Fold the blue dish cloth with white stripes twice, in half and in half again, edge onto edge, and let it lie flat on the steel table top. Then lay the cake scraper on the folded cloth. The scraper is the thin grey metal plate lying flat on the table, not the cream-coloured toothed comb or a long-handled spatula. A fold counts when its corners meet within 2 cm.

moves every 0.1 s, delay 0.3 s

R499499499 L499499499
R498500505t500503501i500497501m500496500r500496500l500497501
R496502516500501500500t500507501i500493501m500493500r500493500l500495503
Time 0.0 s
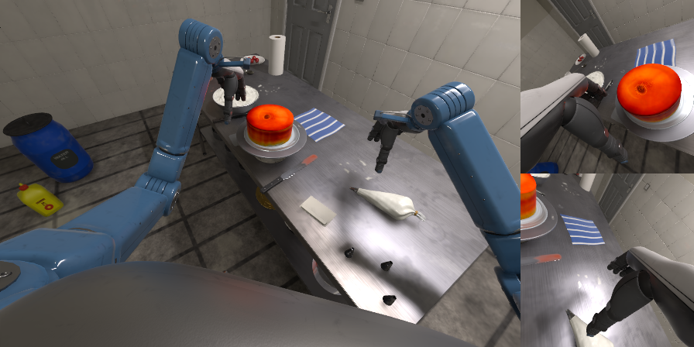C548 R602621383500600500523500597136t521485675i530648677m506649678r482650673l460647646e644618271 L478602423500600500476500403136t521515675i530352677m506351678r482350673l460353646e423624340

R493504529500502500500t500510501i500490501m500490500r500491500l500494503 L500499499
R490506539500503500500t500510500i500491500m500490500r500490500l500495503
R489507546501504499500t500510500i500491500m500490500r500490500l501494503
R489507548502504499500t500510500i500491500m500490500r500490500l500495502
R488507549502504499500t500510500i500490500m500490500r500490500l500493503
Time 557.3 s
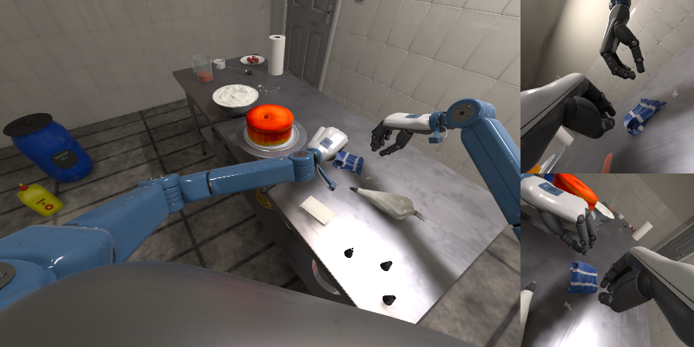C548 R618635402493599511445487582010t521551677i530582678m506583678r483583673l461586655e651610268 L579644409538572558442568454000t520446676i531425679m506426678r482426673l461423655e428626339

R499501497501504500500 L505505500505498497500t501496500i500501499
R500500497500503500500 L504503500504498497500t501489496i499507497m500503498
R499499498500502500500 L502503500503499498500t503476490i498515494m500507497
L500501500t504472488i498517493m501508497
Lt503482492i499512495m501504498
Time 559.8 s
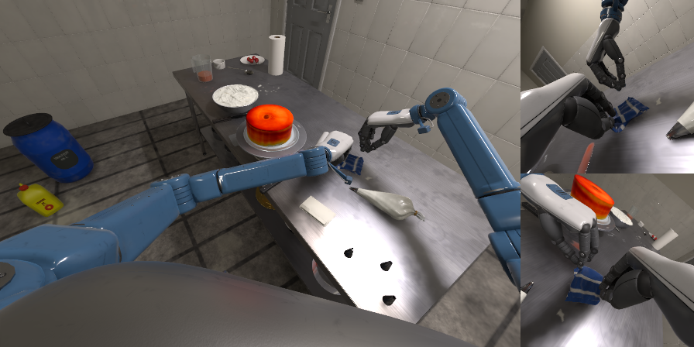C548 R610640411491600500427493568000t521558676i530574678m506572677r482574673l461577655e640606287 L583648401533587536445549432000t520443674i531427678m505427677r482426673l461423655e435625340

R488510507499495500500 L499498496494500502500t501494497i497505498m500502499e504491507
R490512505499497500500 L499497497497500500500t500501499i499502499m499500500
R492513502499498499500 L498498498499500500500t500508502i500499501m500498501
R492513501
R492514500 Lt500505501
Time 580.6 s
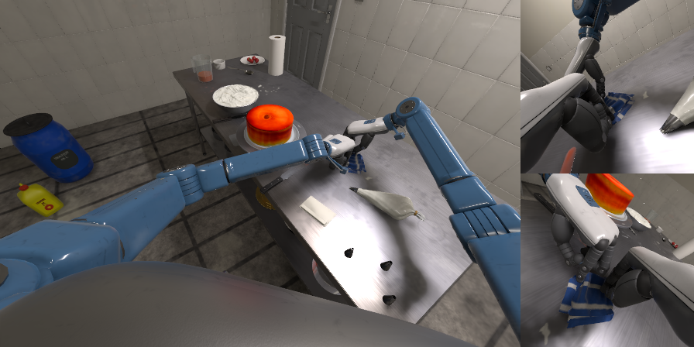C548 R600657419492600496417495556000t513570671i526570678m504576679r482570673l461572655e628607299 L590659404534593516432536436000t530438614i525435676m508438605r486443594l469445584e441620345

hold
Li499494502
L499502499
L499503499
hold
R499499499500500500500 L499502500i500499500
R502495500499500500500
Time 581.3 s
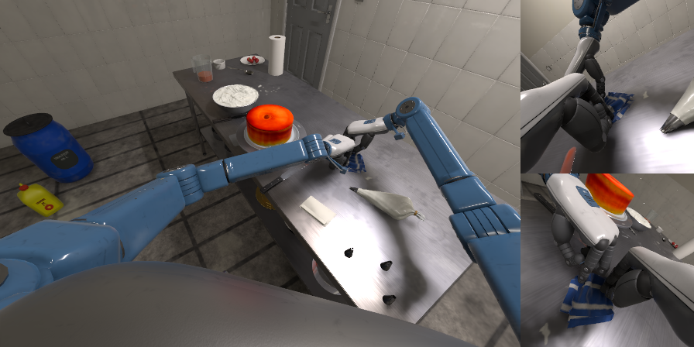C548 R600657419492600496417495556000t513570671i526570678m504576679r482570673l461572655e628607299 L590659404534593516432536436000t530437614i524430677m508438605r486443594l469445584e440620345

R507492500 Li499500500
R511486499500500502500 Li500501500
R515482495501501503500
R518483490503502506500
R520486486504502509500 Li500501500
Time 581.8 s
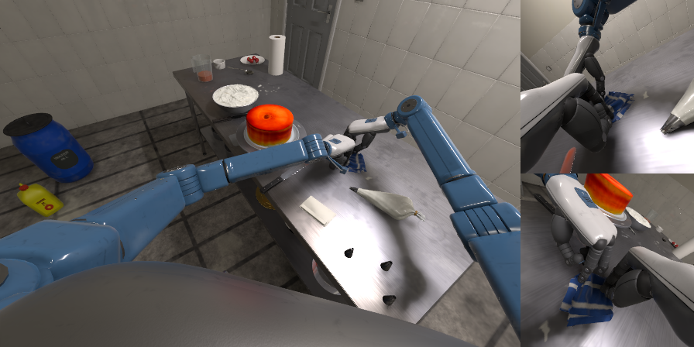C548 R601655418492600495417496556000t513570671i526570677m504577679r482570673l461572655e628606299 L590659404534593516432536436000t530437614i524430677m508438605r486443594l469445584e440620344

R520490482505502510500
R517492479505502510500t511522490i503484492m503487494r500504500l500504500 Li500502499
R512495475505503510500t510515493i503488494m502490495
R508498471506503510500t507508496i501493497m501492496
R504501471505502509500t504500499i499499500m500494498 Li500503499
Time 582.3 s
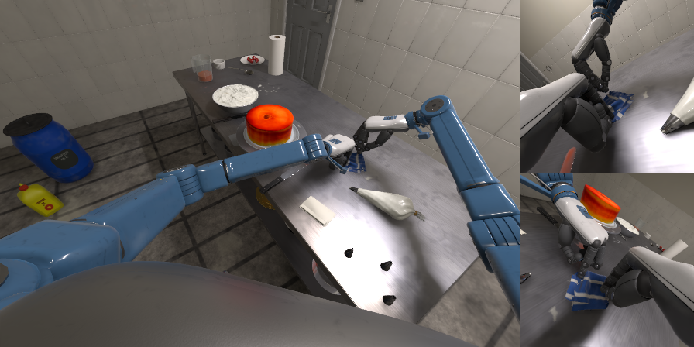C548 R610648414480598502420483557000t513570671i526570677m504577679r482570673l461572655e635608291 L590659404534593516432536436000t530437614i524430677m508438605r486443594l469445584e440620344

R501502475504501507500t503492501i500502501m500497499 Li501504499
R499501485502501505500t503489503i501504502m500499500
Rt502490503i501505502 L498503499
Li500502499
R498499500t502492502i501504502
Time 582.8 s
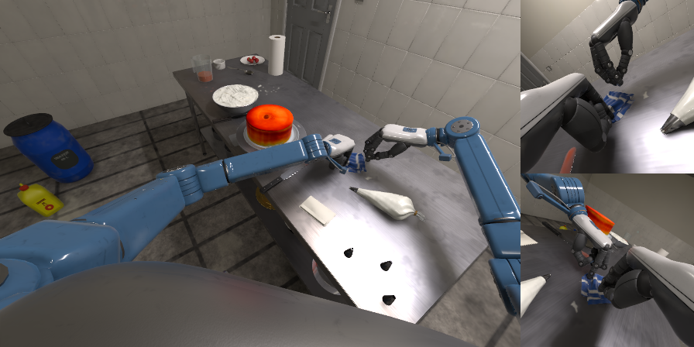C548 R613646401466593513426465558000t516568671i531569677m504576679r482574673l461576655e641619273 L590659404534593516432536436000t530437614i524431677m508438605r486443594l469445584e440620344

Rt501498501
Rt516501501i501513503m500505502r500501500
Rt549524490i504560502m499537510r497520506l497506501 Li500503499
Rt564546470i509604480m499585503r494561506l487532502
Rt549562450i505602459m502619472r493601485l482563491 L499503499
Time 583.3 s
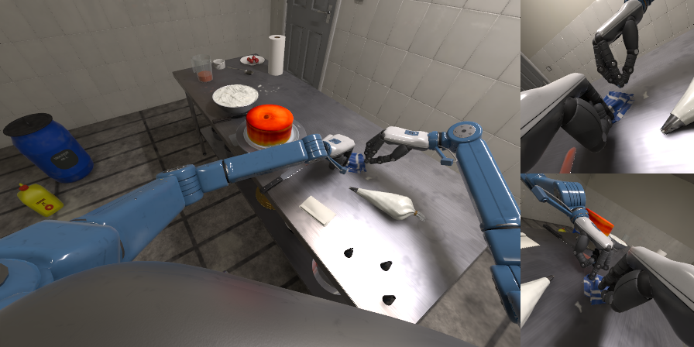C548 R613647400464592513428463558000t518558674i533574679m504575679r482574673l461576655e642620271 L590659404534593516432536436000t530437614i524432677m508438605r486443594l469445584e440620344

Rt510564443i501566456m503590463r496598464l484574474 Li500502499
Rt495542459i501535471m503548466r500557468l496554472
Rt493518481i499508492m501515484l496527480 Li500501499
Rt500501500i494486514m501498500r501502498l498509491 L499503499i500502499
Rt500482514i486447536m499443528r501470519l499495504 Li500503499
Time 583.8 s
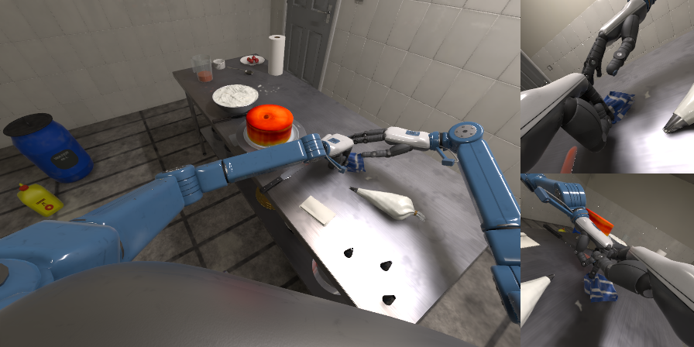C548 R614646400463592514428462558050t592626624i539693650m505702662r475680661l442642646e642620271 L590659404535592516433537436000t530437614i525434676m508438605r486443594l469445584e440620344

Rt487462520i486404538m500378509r505405521l510448522 Li499500500
Rt469445512i492396519m503368454r509370473l524399498 Li501506498
Rt453440494m504422427r508404426l524406456 Li501507497
Rt466461489i501471496r505463439l507449443 Li501508497
Rt482480494i500494499l507490463 Li501506497
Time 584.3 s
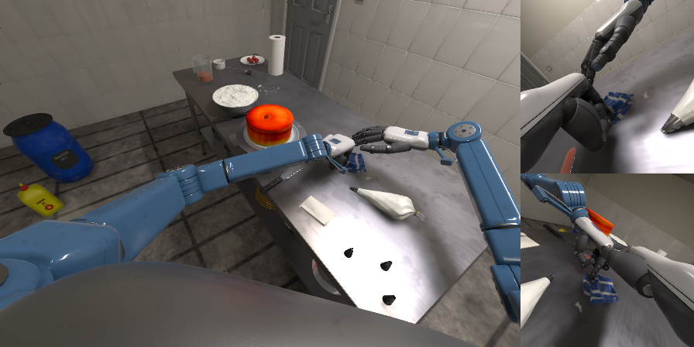C548 R613647400464592513427463558000t579625622i525644678m505640680r478652670l443649640e642620271 L590659404534593516432536436000t530437614i525434676m508438605r486443594l469445584e440620344

Rt494496497i500496499m500499496r500500492l504500487 Li501505498
Rt498497498i500495499m500500498r500501494l501501495 Li501504498
Rt498497498i501495499
Rt498497499i501494498 L498503499
hold
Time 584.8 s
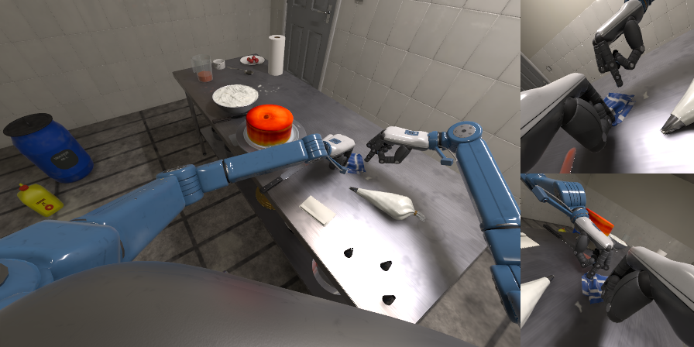C548 R613647400464592513428463558000t533566616i523575679m509562607r486556598l467555587e642620271 L590659404534593516432536436000t530437614i526440673m508438605r486443594l469445584e440620344

Li500502499
R496503499502499502500 L498502499
R491507499504499504500 Li500502499
R488512499505499506500 Li500502499
R488512500505498507500
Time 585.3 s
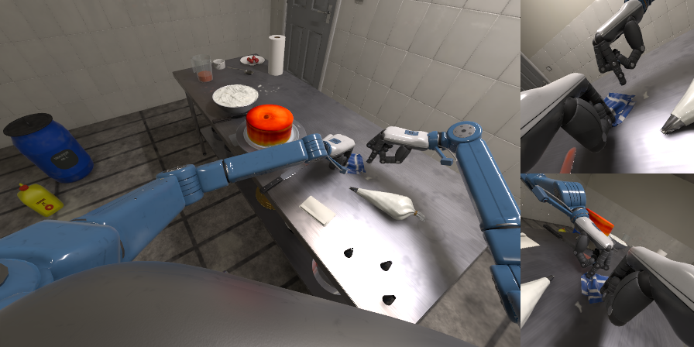C548 R613647400464592513427463558000t530562614i525565676m509562605r486557594l468555585e642620271 L590659404534593516432536436000t530437614i526442673m508438605r486443594l469445584e440620344

R490514499504499506500 Li500502499
R494514499502499503500e493505502
R498514499501500501500
R500512499
R499508499500500500500
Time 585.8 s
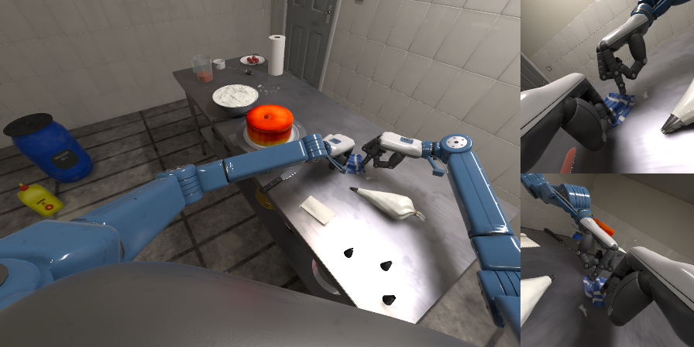C548 R608652400454587519430452553000t530562614i525565676m509562605r486557594l468555585e637626270 L590659404534593516432536436000t530437614i526442672m508438605r486443594l469445584e440620344

hold
hold
R498500499i499503501
Ri499504501 L499503499
hold
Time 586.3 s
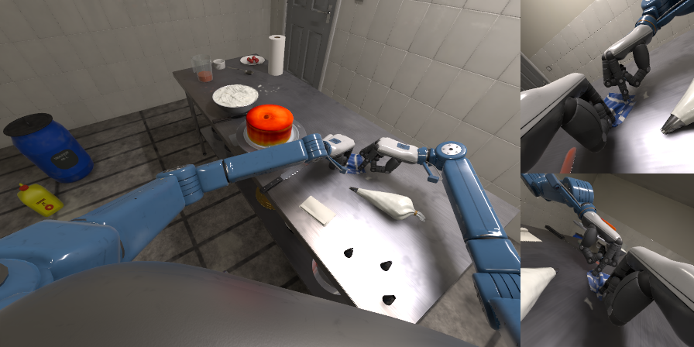C548 R608658400453586520431450552000t530562614i525565676m509562605r486557594l468555585e636628270 L590659404534593516432536436000t530437614i526443672m508438605r486443594l469445584e440620344

Ri499504501
Ri499505502
hold
R499500499i499505501
hold
Ri500501500
Ri499505502 L498502499
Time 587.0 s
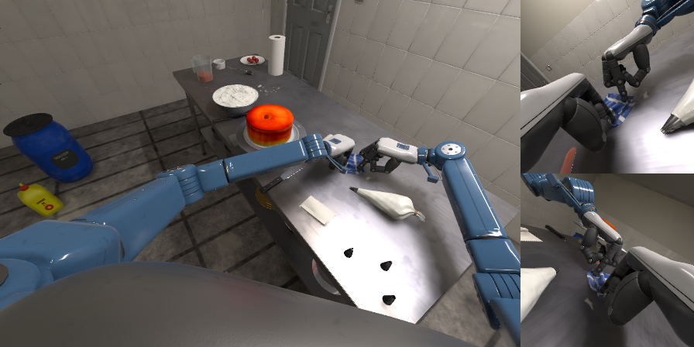C548 R608658400453586520431450553000t530562614i524569677m509562605r486557594l468555585e636628269 L590659404534593516432536436000t530437614i526443672m508438605r486443594l469445584e440620344

hold
Ri500502501
Ri501492498
Ri501491497
Ri501491497
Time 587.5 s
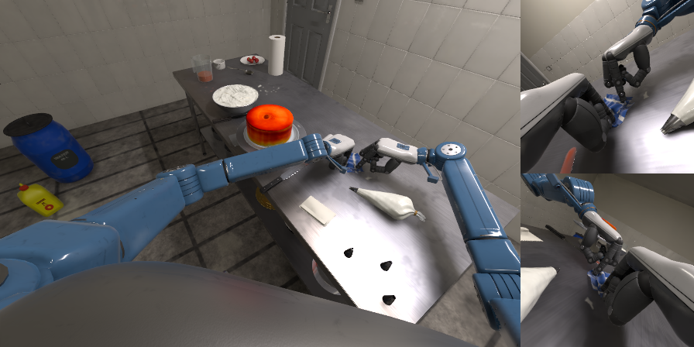C548 R608658400453586520431450553000t530562614i523576679m509562605r486557594l468555585e636628269 L590659404534593516432536436000t530437614i526443672m508438605r486443594l469445584e440620344

R500500499
R501500499
R503500499
R504500498
R504501498
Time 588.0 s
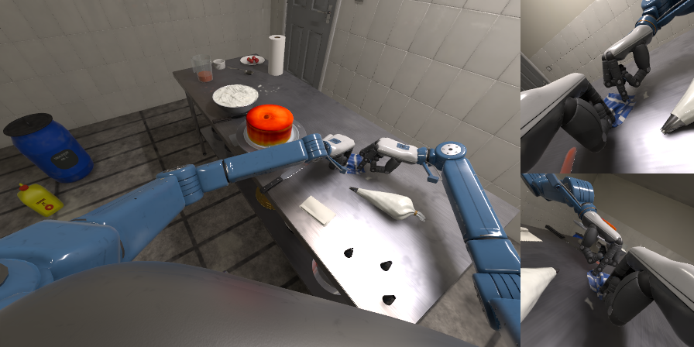C548 R608658400453586520431450552000t530562614i525567677m509562605r486557594l468555585e636628269 L590659404534593516432536436000t530437614i526443672m508438605r486443594l469445584e440620344

R503501498 Li500501500
R503500498
R504500498
R504500498 Li500500499
Li500499500
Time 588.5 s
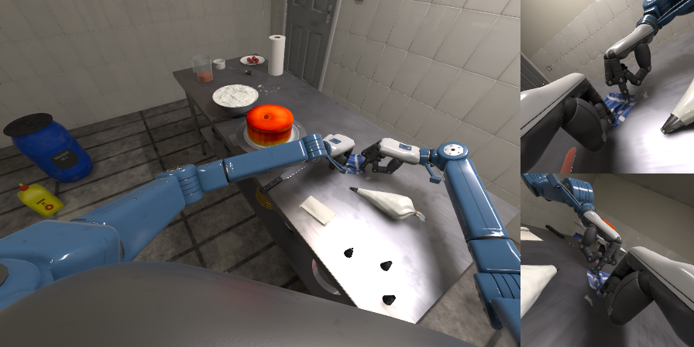C548 R610658400453586520431450553000t530562614i524568677m509562605r486557594l468555585e637627269 L590659404534593516432536436000t530437614i526443672m508438605r486443594l469445584e440620345

hold
Ri501497498
Ri501496498
R500500499i501494498
R501500498i501494498
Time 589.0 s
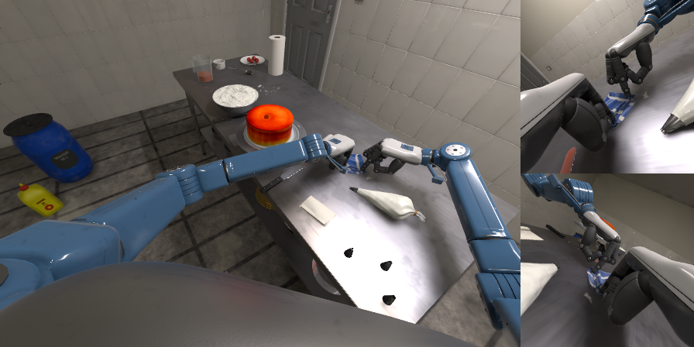C548 R611658400453586520431450552000t530562614i524568677m509562605r486557594l468555585e637627269 L590659404534593516432536436000t530437614i526442672m508438605r486443594l469445584e440620344

R502501498i501492497 Li500501500
R503501497i501492497
R503501497i501492496
R503501497i501493497
R503501497i501494497 Li499500500
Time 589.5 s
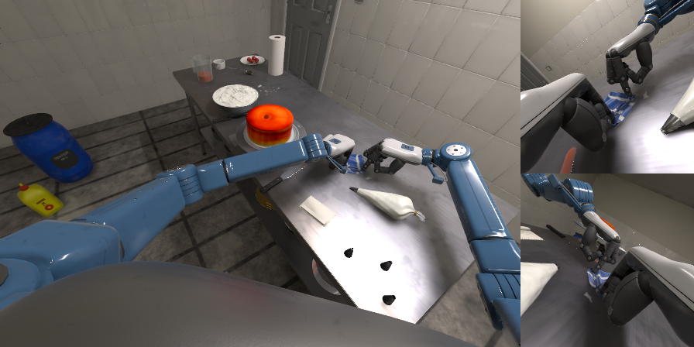C548 R612658399453586520431450552000t530562614i525565676m509562605r486557594l468555585e637627269 L590659404534593516432536436000t530437614i526442672m508438605r486443594l469445584e440620345

Ri502492497 Li500499500
hold
R500501499i501493497 Li499499500
Ri500495497
Ri500497498 L499498499
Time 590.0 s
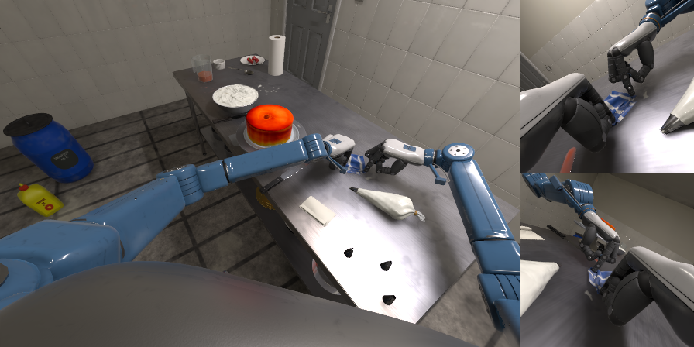C548 R613658399453586520431450552000t530562614i526562674m509562605r486557594l468555585e638627269 L590659404534593516432536436000t530437614i526442673m508438605r486443594l469445584e440620345

Ri500497499 L498496498
Ri499498499 L498493497500500501500i500501500
L497489496
Ri501494497 L495484496i499498501
L492482497i498493503
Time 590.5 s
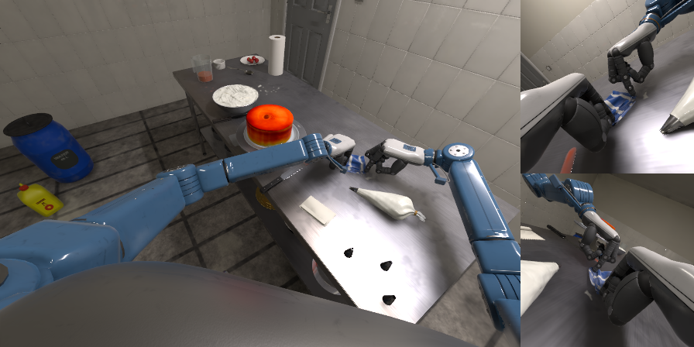C548 R613658399453586520431450552000t530562614i526560674m509562605r486557594l468555585e638627269 L590658403534593516432536436000t530437614i526441673m508438605r486443594l469445584e440620345

Ri500496498 L489481499i498492503
Ri500497498 L485484502i499495502
Ri500498499 L482486504i500497501
Ri500499499 L482489505
Ri499500500 L486492504
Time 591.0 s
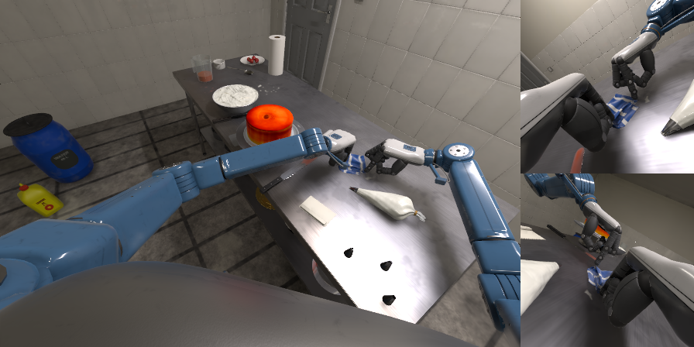C548 R613658398453586520431450552000t530560615i526561674m509562605r486557594l468555585e638627268 L587651402533593516432536436000t530437614i525435676m508438605r486443594l469445584e437617346

Ri499501500 L493496501
hold
Ri499502500
Ri499502501
Ri498503501 L502500497
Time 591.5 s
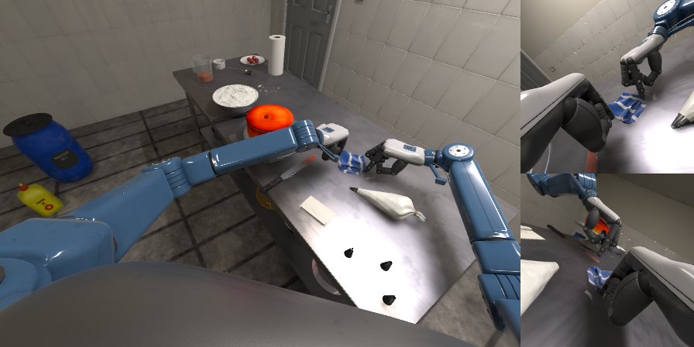C548 R614658398453586520431450552000t530561615i525562675m509562605r486557594l468555585e638627268 L580647404533593516432535436000t530437614i525432677m508438605r486443594l469445584e431615347

Ri498504501 L509501493500503498500e507500501
Ri498505501 L517502488500505496500e509501500
L521502485501506495500
Ri498506502 L523503483501507494500
L523505484500507494500
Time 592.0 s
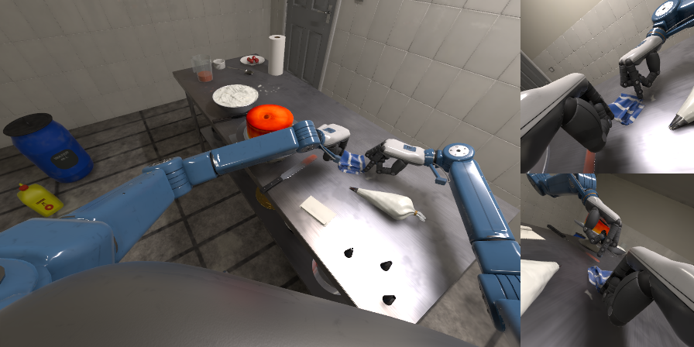C548 R614658398453586520431450552000t530562614i525564676m509562605r486557594l468555585e638627268 L582647403534593515431536437000t530437614i525432677m508438605r486443594l469445584e432615347

Ri498506502 L519508487500506494500
Ri498503501 L513513490500504495500
L507517493
Ri499500500 L502518497
Ri499499499 L500516498
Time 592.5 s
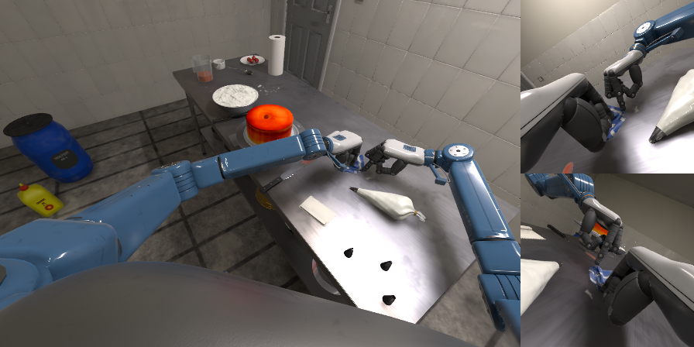C548 R613658398453586520431450553000t530562614i524570678m509562605r486557594l468555585e638627268 L594650396544589511428542446000t530437614i525432677m508438605r486443594l469445584e437618346

Ri499498499 L498513499
Ri499497499 L498508500
hold
Ri500496499 L499500499
Ri500496498
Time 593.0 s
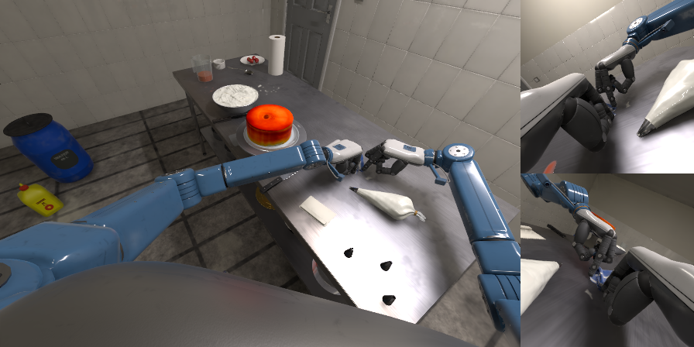C548 R613658398453586520431450553000t530562614i524572678m509562605r486557594l468555585e638627268 L597658394546588510428544447000t530437614i525432677m508438605r486443594l469445584e438623342

Ri500496498 Li499501500
hold
hold
L499500499
hold
